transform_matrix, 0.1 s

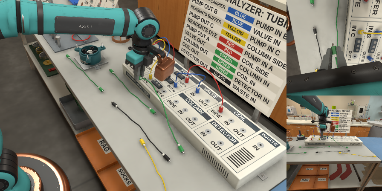R 628 -178 141, -2 12 -99, 99 15 0, 14. Camera 105 -848 769, 48 59 -65, 78 -63 0
matrix: -0.153 0.988 -0.018 0.628 0.981 0.154 0.119 -0.178 0.120 0.001 -0.993 0.141; gripper: 0.014

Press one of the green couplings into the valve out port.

matrix: -0.289 0.957 -0.009 0.629 0.957 0.289 0.002 -0.194 0.004 -0.008 -1.000 0.158; gripper: 0.000
